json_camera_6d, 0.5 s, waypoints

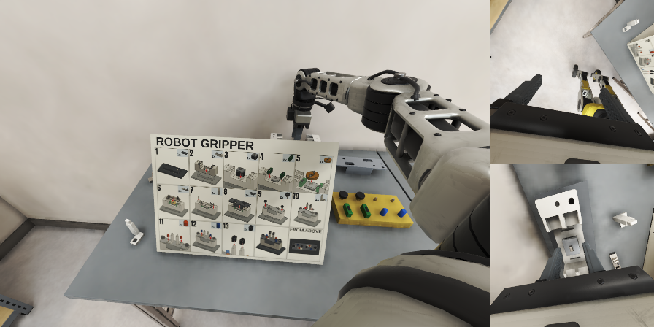R 186 -94 720, -1 75 66, -8 66 -75, 40. L -391 122 81, 0 75 66, 85 -34 39, 110. Base. Head -31 41. Camera 507, 0 -75 -66
{"right": {"position": [0.186, -0.094, 0.720], "rotation": [0.996, 0.061, -0.057, -0.083, 0.657, -0.749], "gripper": 0.040}, "left": {"position": [-0.391, 0.122, 0.081], "rotation": [-0.521, -0.563, 0.641, 0.853, -0.345, 0.391], "gripper": 0.110}, "base": [0.000, 0.000, 0.000], "head": [-0.549, 0.720]}

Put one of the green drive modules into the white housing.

{"right": {"position": [0.229, -0.065, 0.646], "rotation": [0.996, 0.062, -0.058, -0.084, 0.658, -0.748], "gripper": 0.045}, "left": {"position": [-0.391, 0.122, 0.081], "rotation": [-0.521, -0.563, 0.641, 0.853, -0.344, 0.391], "gripper": 0.110}, "base": [0.000, 0.000, 0.000], "head": [-0.549, 0.720]}
